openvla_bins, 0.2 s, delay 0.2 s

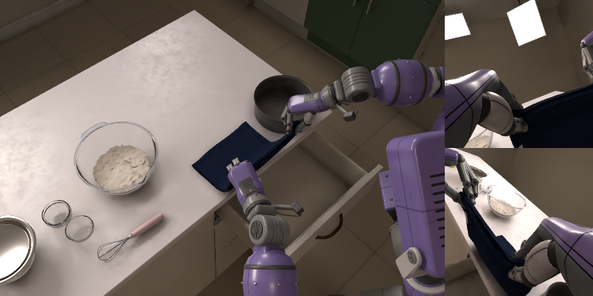R 196 -50 1176, -18 64 75, -96 -28 2, 0, tips 16 38 125, 23 53 127, 3 52 126, -13 47 122. L 60 57 1102, -4 -14 99, 47 87 14, 1, tips 14 -38 126, 20 -54 127, 5 -54 126, -12 -49 120. Camera 2047, 0 -57 -82

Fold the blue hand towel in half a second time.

125 132 141 127 131 130 0 128 128 128 128 128 128 128 128 128 128 128 128 126 134 141 128 128 128 0 128 128 128 128 128 128 128 128 128 128 128 128
